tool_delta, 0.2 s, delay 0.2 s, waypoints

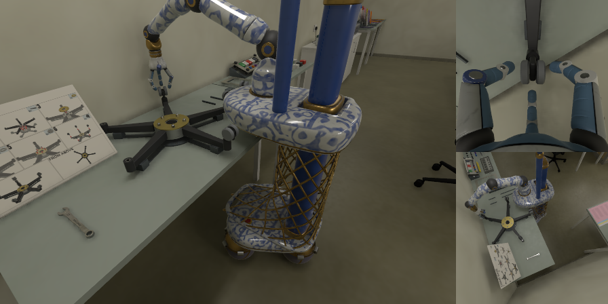R -368 378 1204, 0 100 1, -98 -1 19, 66, tips 0 -41 146, 35 21 147, -36 21 146. Base. Camera 1296, -2 56 83, 100 3 0

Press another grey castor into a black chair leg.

R471433469500500511501t500500500i500500500m500501500 B501500500
